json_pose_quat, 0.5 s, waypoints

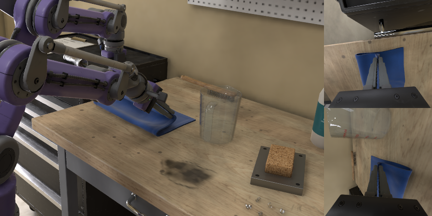R 367 513 54, 57 53 -64, -46 -43 -77, 3. L 177 731 54, 0 0 -100, 73 68 0, 4. Camera 307 -589 520, 3 93 -38, 100 -2 4
{"right": {"position": [0.367, 0.513, 0.054], "rotation": [0.392, -0.829, 0.361, -0.170], "gripper": 0.003}, "left": {"position": [0.177, 0.731, 0.054], "rotation": [0.000, -0.399, -0.917, 0.001], "gripper": 0.004}}

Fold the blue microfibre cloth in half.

{"right": {"position": [0.397, 0.538, 0.034], "rotation": [0.397, -0.826, 0.359, -0.173], "gripper": 0.000}, "left": {"position": [0.212, 0.760, 0.034], "rotation": [-0.003, -0.397, -0.918, 0.000]}}
